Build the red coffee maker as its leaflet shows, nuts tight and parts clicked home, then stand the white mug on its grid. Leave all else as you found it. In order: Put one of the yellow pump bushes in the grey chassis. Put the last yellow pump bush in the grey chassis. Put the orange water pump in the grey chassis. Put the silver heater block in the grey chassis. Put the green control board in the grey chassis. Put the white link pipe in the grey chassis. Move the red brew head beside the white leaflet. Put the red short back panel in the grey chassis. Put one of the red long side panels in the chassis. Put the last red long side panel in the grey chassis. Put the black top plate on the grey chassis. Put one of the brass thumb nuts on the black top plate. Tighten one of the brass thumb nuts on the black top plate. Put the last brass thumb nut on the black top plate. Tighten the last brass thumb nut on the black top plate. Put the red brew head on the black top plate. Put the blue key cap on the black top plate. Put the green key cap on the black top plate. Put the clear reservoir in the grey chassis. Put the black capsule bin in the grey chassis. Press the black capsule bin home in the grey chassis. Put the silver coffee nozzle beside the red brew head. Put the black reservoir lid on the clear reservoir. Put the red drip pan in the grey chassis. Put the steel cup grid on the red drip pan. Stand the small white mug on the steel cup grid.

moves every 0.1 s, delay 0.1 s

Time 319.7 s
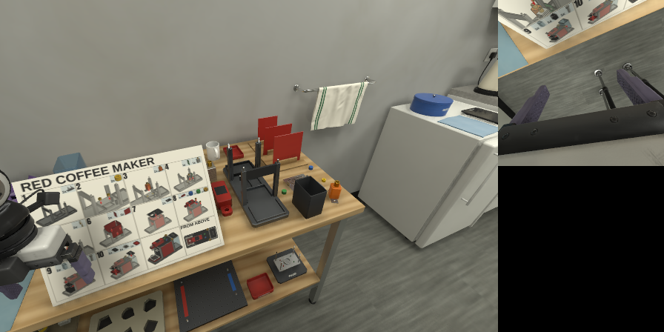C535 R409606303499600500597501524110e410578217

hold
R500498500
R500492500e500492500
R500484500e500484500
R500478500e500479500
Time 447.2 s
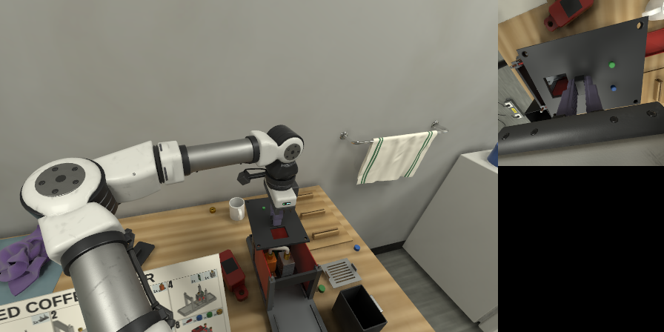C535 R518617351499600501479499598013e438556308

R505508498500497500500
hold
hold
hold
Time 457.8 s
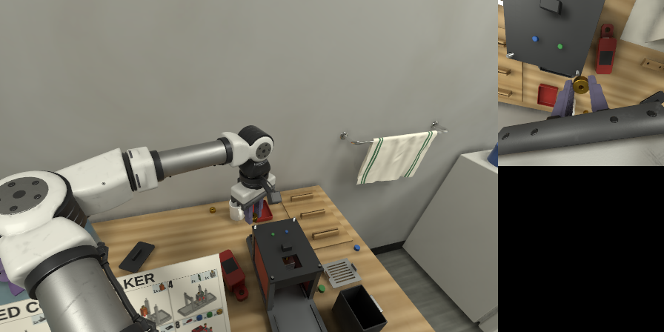C535 R503619356499600501428500431024e431557302

hold
hold
hold
R501501499
R501503499
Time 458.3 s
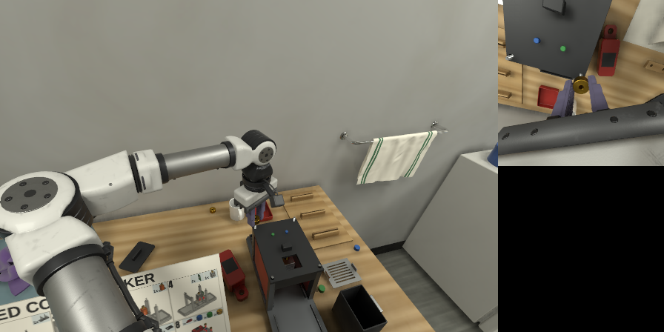C535 R504621356500600501428500431024e431557302

R501506499
R500509500
R500509500
R500507500
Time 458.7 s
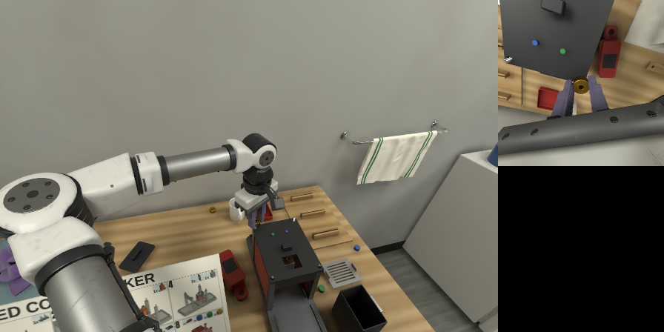C535 R504623356500600501428500431024e431558302

R500504500
hold
hold
hold
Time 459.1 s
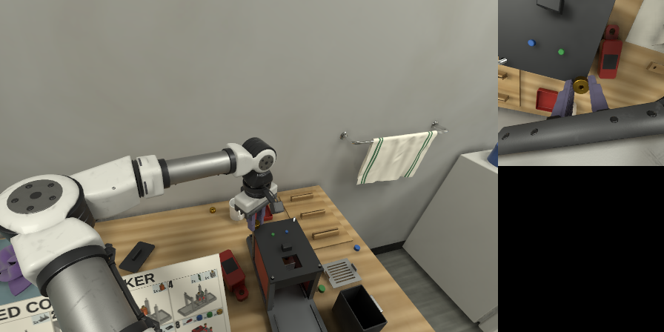C535 R504626356499600501428500431024e431559303

R500502500
R500505500
hold
R501502499
hold
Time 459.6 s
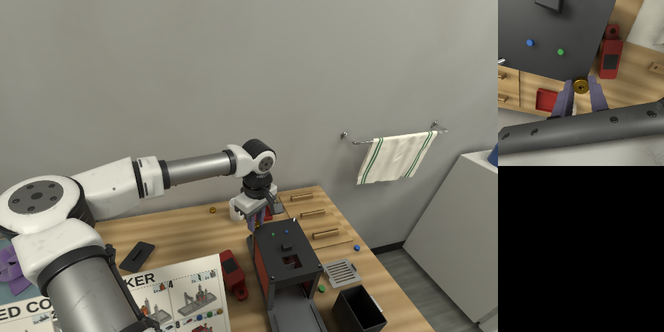C535 R504626356499600501428500431024e431560303

hold
R501502499500524499500
R500502499499548499500
R500502499499558500500
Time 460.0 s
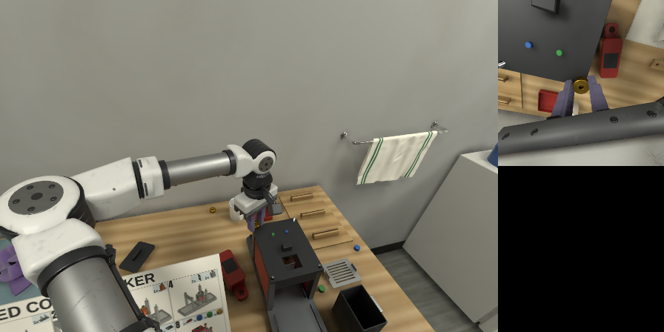C535 R504626356499600501419500441024e431561303

R500502499499559499500
R500502499499558499500
R500502499499558500500
R500502499499559500500
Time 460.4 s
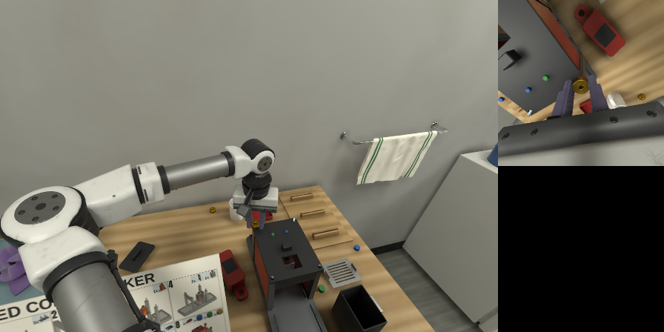C535 R503626356500600501403500522024e430566304

R500502499499559500500
R500502499499558500500
R500502499499558500500
R501502499499559500500
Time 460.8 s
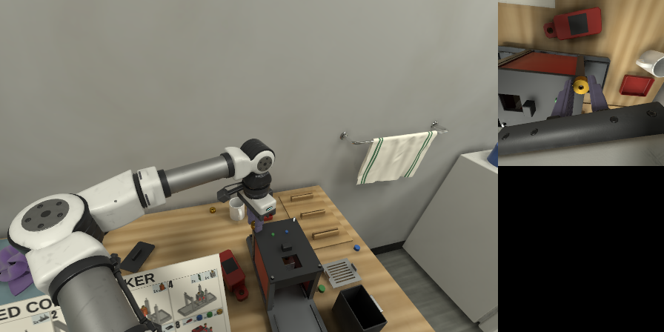C535 R503627356499600501463499593024e429571304

R501502500499559500500
R501502500499559500500
R501502500499559500500
R501502499499558500500
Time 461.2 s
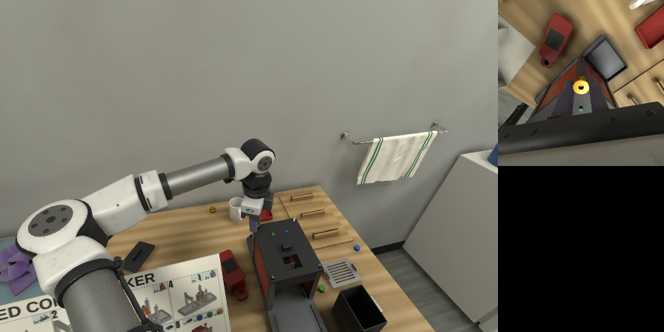C535 R503627356499600501538499593024e429574305

R501502499499558500500e500511502
R501502499499559501500
R501502499499559501500
R501502499499559500500
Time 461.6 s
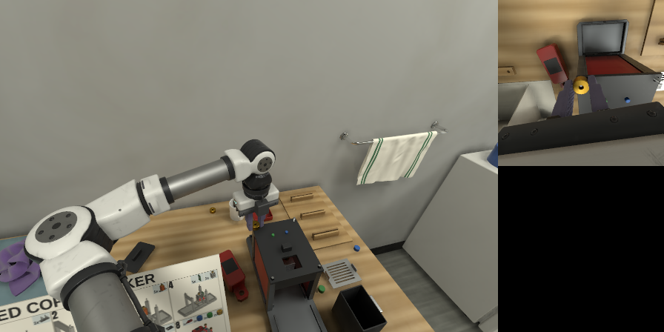C535 R503627356499600501595500531024e429578306

R501502499499559500500
R501502499500558500500
R501502499500554500500
R501502499499535500500
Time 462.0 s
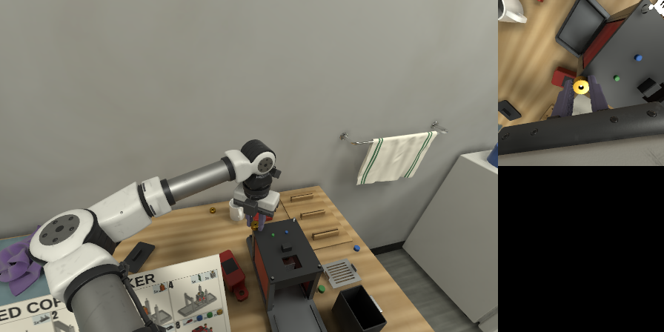C535 R504627356499600501585501448024e429580306

hold
hold
hold
R501502499500501500510
R501502499500501500507
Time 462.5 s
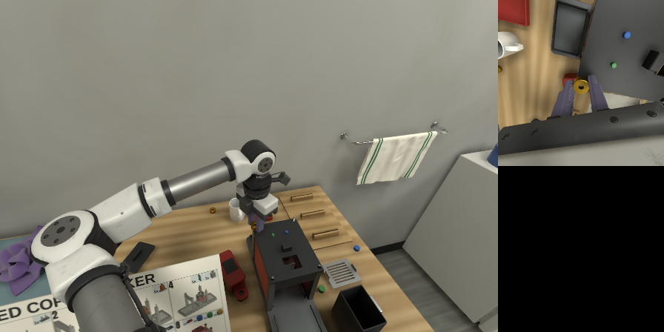C535 R504627356499600501566501425024e429580306

hold
hold
hold
hold
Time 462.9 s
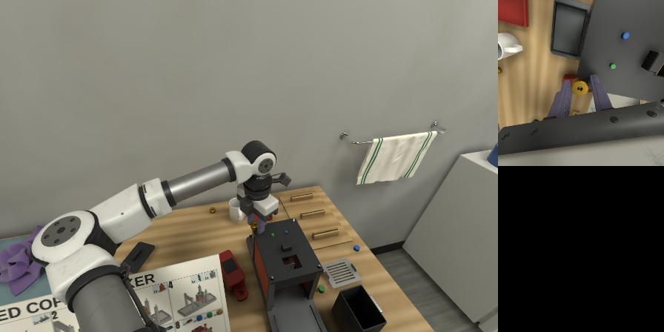C535 R504628356499600501565501424031e429581306

R499500500500486500500
R499500501500463500500e500499500
R499500501500447500500
R500500500500442500500
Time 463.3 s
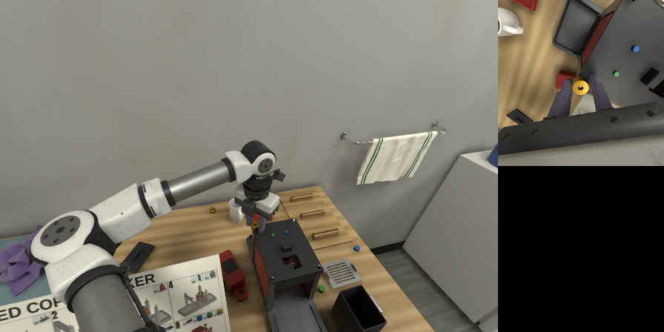C535 R504628356499600501588501452031e429580306

R500500500500441500500
R499499500500441500500
R499500500500441500500e501496500
R500500499500441500500
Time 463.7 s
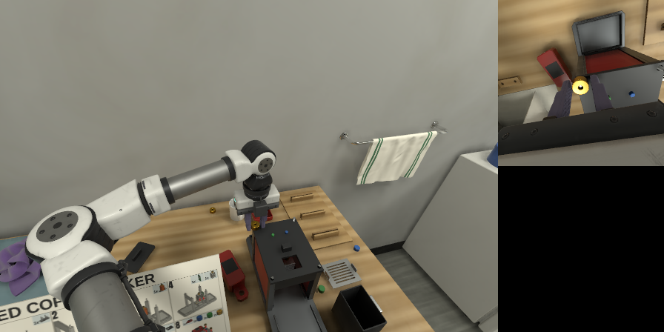C535 R503627356499600501593501537031e429577306

R500500499500441500500
R499500499500441500500
R500500500500441500500
R500500500500441500500
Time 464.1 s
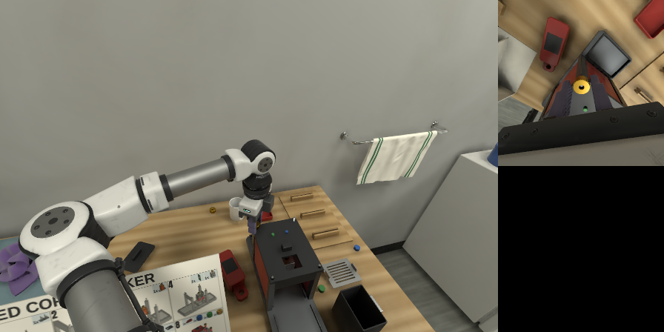C535 R503627356499600500530500595031e429574305

R501500500500442500500e500495499
R500500499500442500500
R500500500500441500500
R500500500500441500500
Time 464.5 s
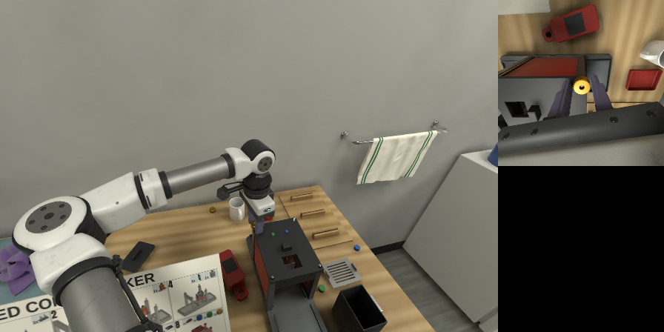C535 R504627356500600500446500584031e429571305

R501500500500441500500
R501500500500441500500
R500500500500441500500e501490498
R500500500500441501500
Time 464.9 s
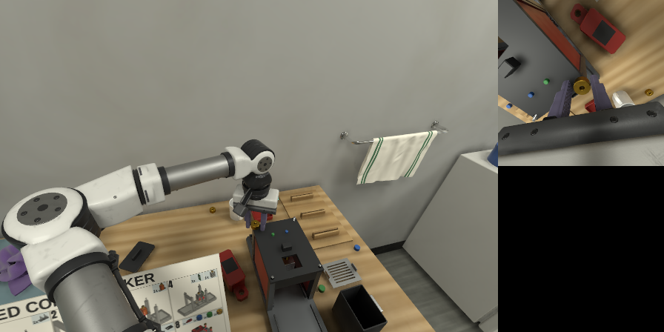C535 R504627356500600500400500500031e430565303

R500500500500441501500
R500500501501441500500e502489498
R500500500501441500500
R500500500500441500500
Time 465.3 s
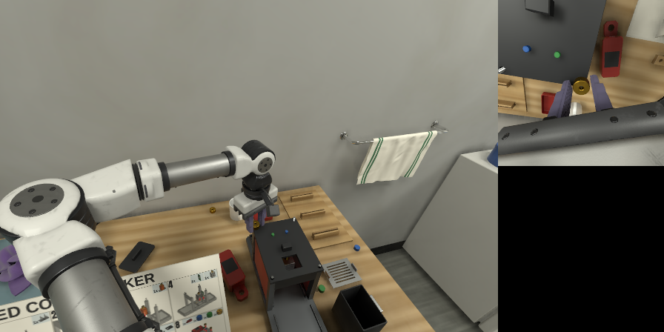C535 R504627356500600501436501423031e431560303

R500500500500455500500
R500499500500478500500
hold
hold
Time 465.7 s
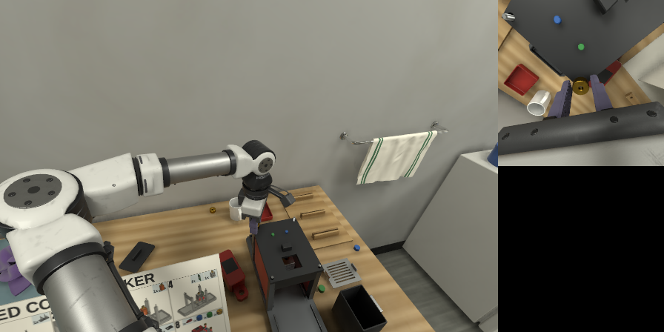C535 R504627356500600501473501404031e432556302

hold
R500500500500500500469
hold
hold
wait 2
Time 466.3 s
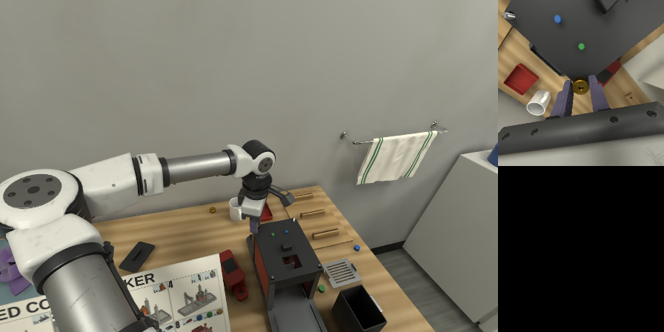C535 R504627356500600501473501404024e432556302

hold
R500501500500514500500
R500501500500537500500
R500501500500553500500
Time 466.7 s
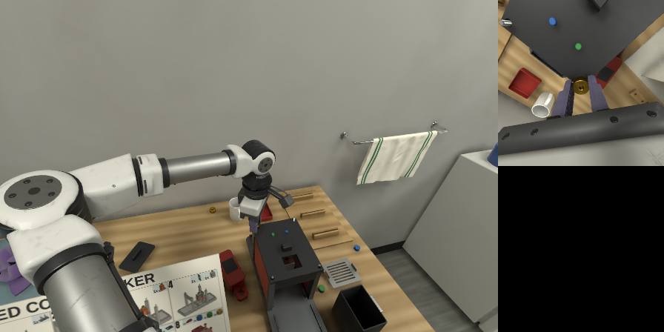C535 R504627356500600501459501409024e431557302

R500501500500559500500
R500501500500560500500e497517503
R500501500499560500500
R500501500499560500500
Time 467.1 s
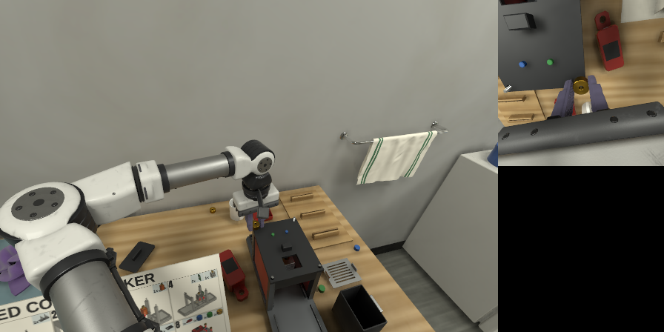C535 R504627356500600501404500473024e430563303

R501501500500560500500
R501501500500560500500
R501501500500560500500
R501501500500560500500
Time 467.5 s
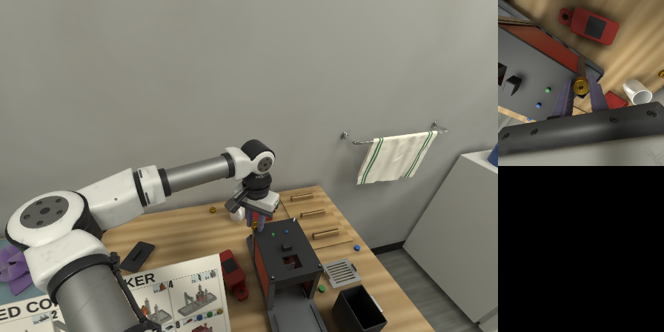C535 R504627356500600500418499557024e430568304

R501501500499560500500
R501501500499560500500
R502501499499560500500
R502501499499560500500
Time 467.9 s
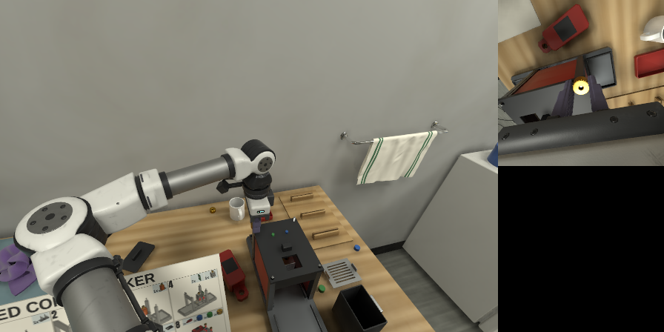C535 R503627356499600500493500600024e429572305

R502501499499560499500
R502501499499560499500
R501501499499560500500e499511501
R501500499499560500500
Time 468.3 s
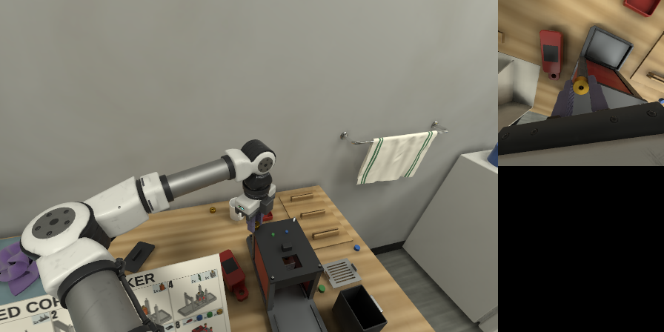C535 R503627356499600501573500568024e429575305

R501500499499560500500
R501501498499560500500
R501501498499560500500
R501501498499560501500
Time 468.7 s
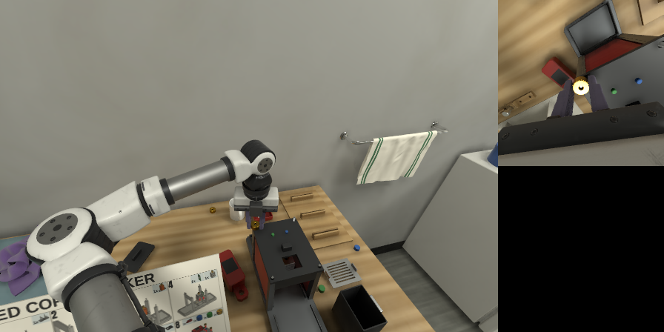C535 R503627356499600502599501486024e429579305

R501500499499560501500
R501500499499546501500
R500500499500523500500
hold
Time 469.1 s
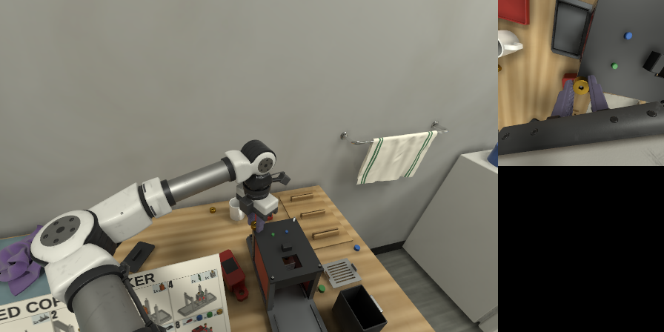C535 R504627356499600501564502423024e429580306

hold
hold
R500500499500500500510
R500500499500500500507
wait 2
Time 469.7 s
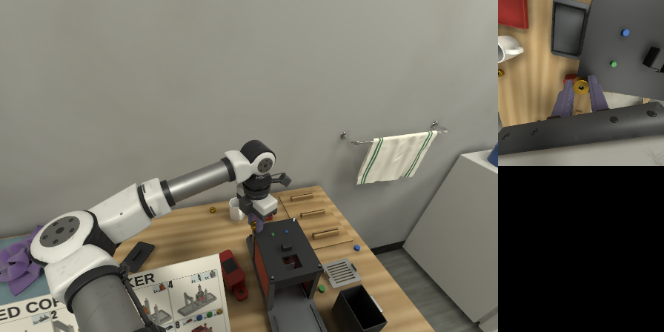C535 R504627356499600501562501422032e429580306

R500500500500486500500
R500501500500463500500e500500500
R500500500500447500500
R500500500500441500500
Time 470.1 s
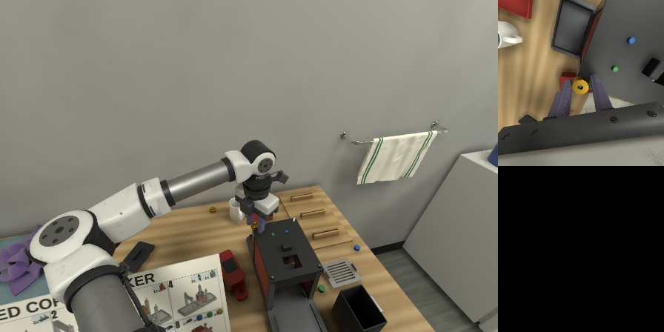C535 R504627356499600501586501449031e429580306

R500500500500440500500
R500500500500441500500
R500500500500441500500e500497500
R500500500500440500500
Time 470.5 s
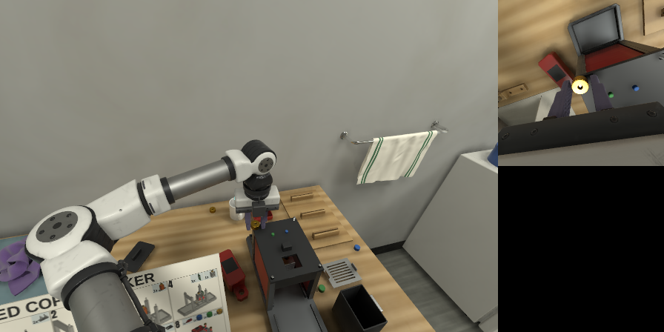C535 R504627356499600501597501524031e429577306

R500500500500440500500
R500500500500441500500
R500500500500441500500
R500500500500441500500
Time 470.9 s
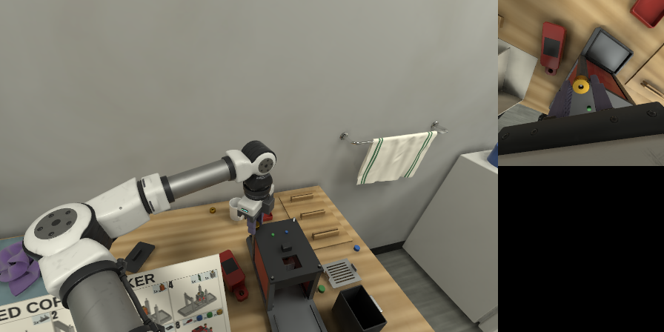C535 R504628356499600500532500595031e429574305

R500500500500441500500
R500500500500440500500
R500500500500440500500e500493498
R500499500501441500500
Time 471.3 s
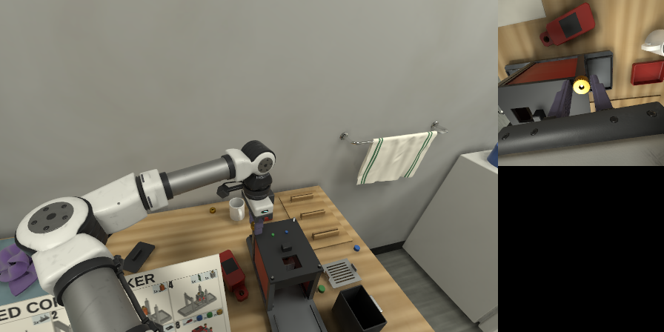C535 R504628356500600500456500590031e429571305

R500499500500441500500
R500500500500441500500
R500500500500441500500e502490499
R500500500500441500500
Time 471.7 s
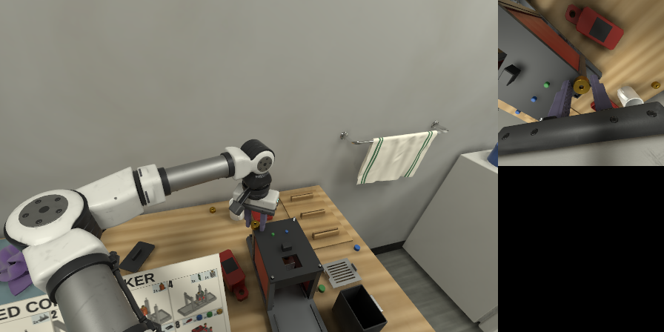C535 R504627356500600500401500512031e430566304

R500500500500440500500
R500500500500440501500e501490498
R500500500500441501500
R500500500500441500500
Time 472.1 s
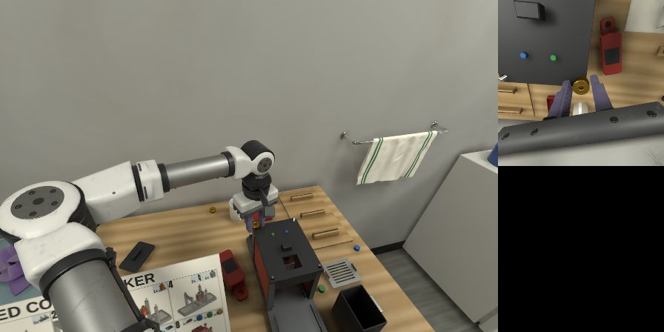C535 R504627356500600501421500439031e430562303

R500500500500454500500
R500500500500477500500
hold
hold
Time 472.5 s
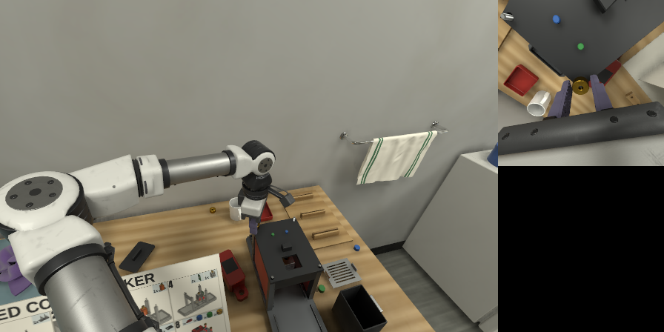C535 R504627356500600501474501403031e431558302

R500500500500501500469
hold
hold
hold
hold
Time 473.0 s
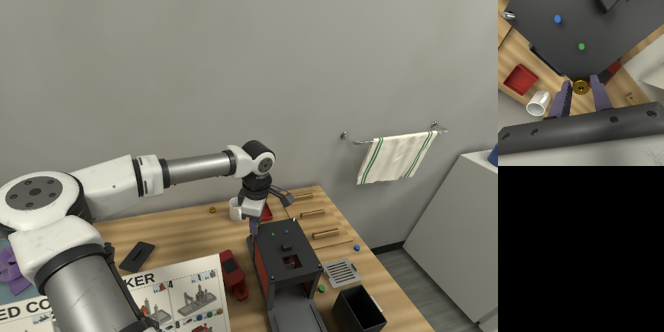C535 R504627356500600501473501404025e431558302

hold
R500500500500504500500
R500500500500524500500
R500500500500547500500
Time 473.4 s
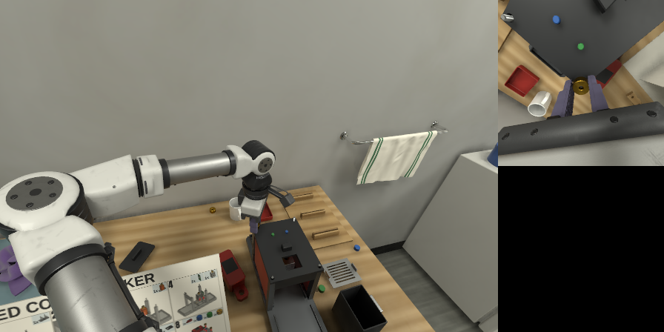C535 R504627356500600501467501406024e431558302

R500500500500557500500
R500500500500559500500
R500500500500559500500
R500500500500559500500
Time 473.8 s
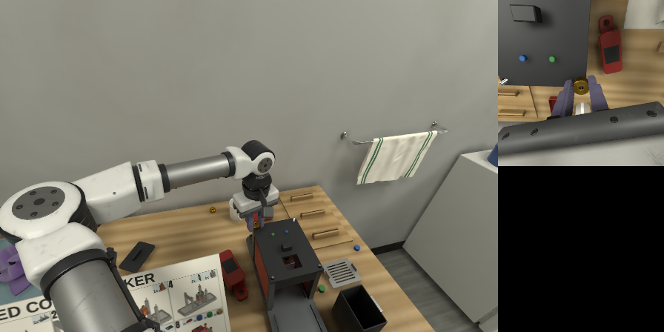C535 R504627356500600501408500462024e430563303

R501500500500560500500
R501500500500560500500
R501500500499559500500e499514503
R501500500499559500500
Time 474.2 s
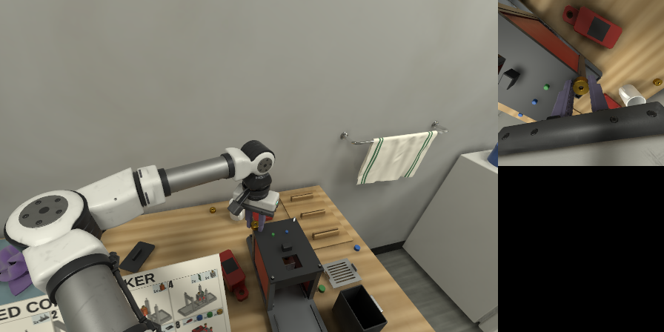C535 R504627356500600500418499557024e429569304

R501500500500560500500
R501500500500560499500
R502500500499559499500
R502500499499559500500
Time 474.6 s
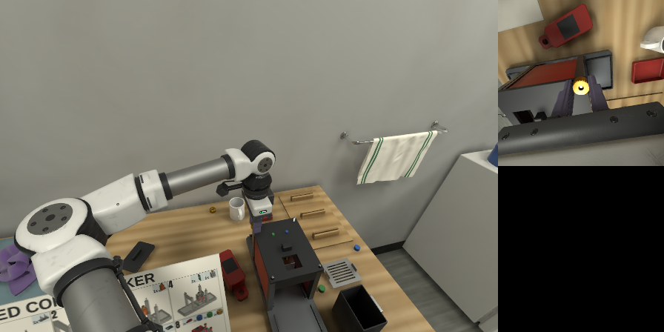C535 R503627356499600500482499598024e429572305

R502500499499560500500
R502500499499560500500
R502500499499559500500
R501500499499559500500
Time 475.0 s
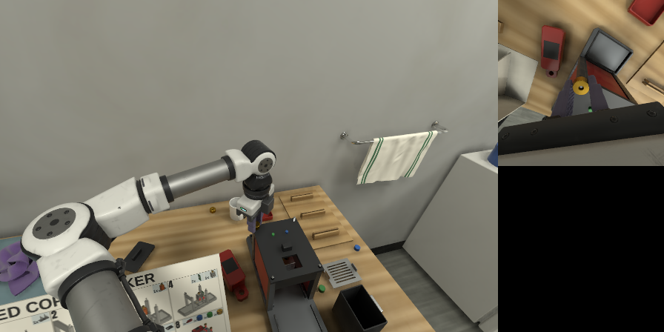C535 R503627356499600501565500576024e429575305

R501500499499560500500
R501500498499560500500
R501500498499560501500
R501500498499559501500
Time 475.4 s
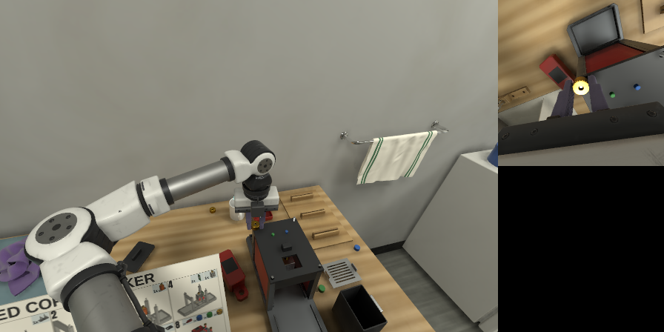C535 R504627356499600502599501486024e429579305

R501500498499559501500e501509502
R501500499499556501500
R501500499499535501500
R500500499500513500500
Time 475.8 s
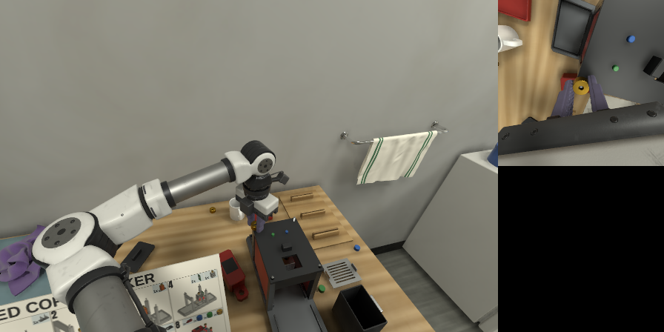C535 R504628356499600501566501425024e429581306

R500500499500502500500
hold
R500500499500499500510
R500500499500499500507
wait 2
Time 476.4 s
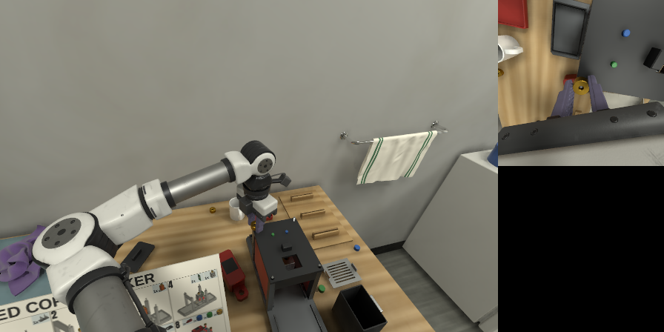C535 R504628356499600501563501422024e429582306

hold
hold
R500500500500496500500
R500500500500476500500
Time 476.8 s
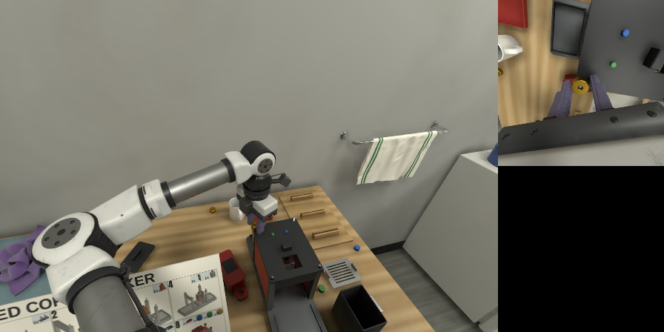C535 R504628356499600501564501423031e429581306

R500500500500453500500
R500500500500442500500
R500500500500441500500
R500500500500441500500
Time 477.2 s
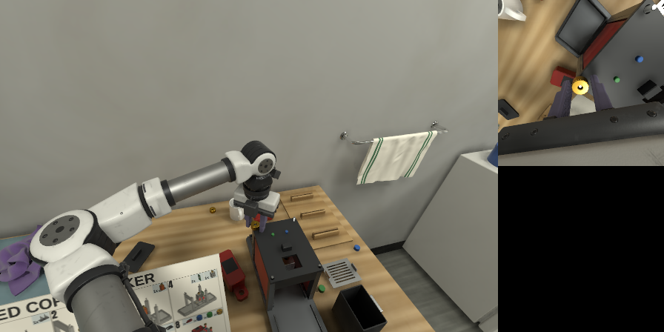C535 R504628356499600501595501470031e429580306

R500500500500441500500e499496499
R500500500500440500500
R500500500500440500500
R500500500500441500500
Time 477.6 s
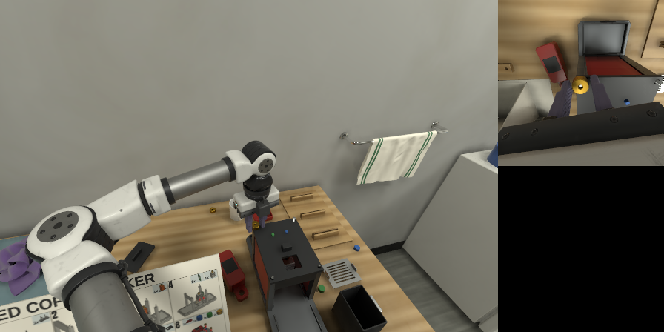C535 R504628356499600501584501555031e429577306

R500500500500441500500
R500500500500441500500e500495499
R500500500500441500500
R500500500500440500500
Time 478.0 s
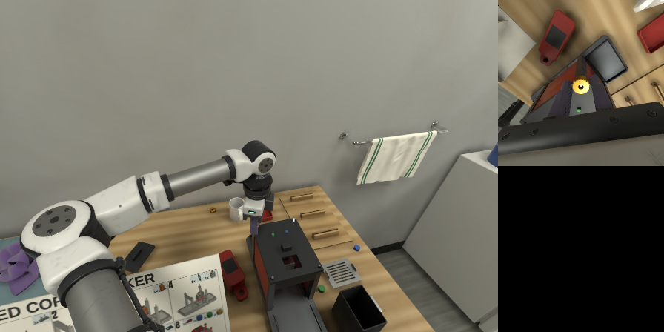C535 R504628356499600500510500599031e429574305

R500499500500440500500
R500500499500441500500e500492498
R500500500501441500500
R500500500500441500500
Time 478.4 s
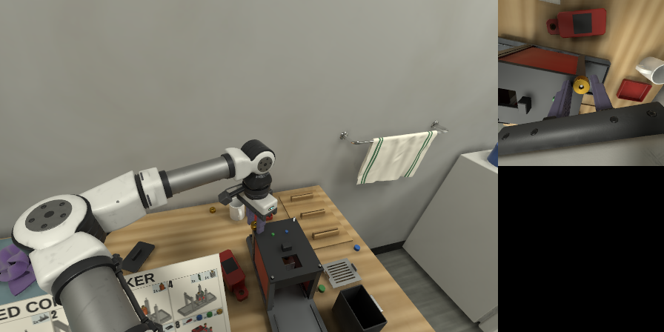C535 R504627356500600500422500562031e429569304

R500500500500441500500e502490499
R500500500500440501500
R500500500500440500500
R500499500500441500500e501490498
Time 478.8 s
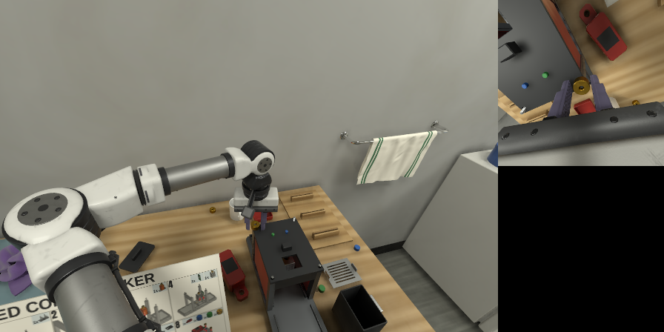C535 R504628356500600500402500478031e430564303

R500500500500441500500
R500500500500441501500
R500500500500445501500
R500500500500465500500
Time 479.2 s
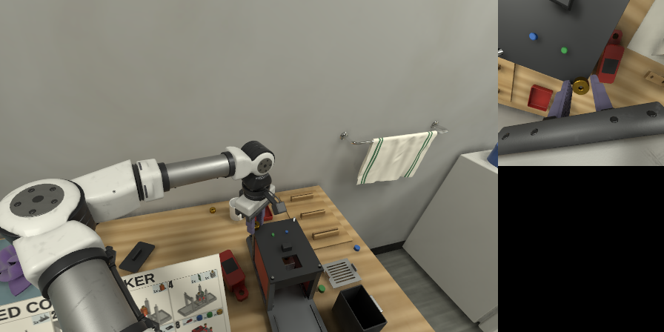C535 R504628356500600501446501416031e431560303

hold
R500500500500498500500
hold
hold
